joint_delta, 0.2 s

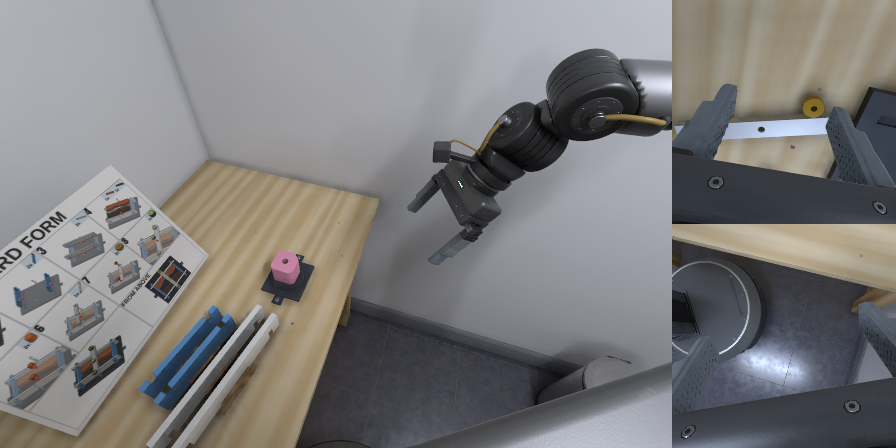R joints 107 63 -107 126 -55 15 73, 435 -262 255, 6 50 -87, 99 -11 0, 110. L joints 104 93 -120 136 -79 -12 99, 252 489 128, 0 -1 -100, -55 -84 1, 71. Torso joints 790. Base. Head -14 49. Camera 126 -19 684, 64 -16 -75, -25 -97 0

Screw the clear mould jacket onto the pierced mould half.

R500500500500500499500500 L426583583460496507380500 B500500500 E500500
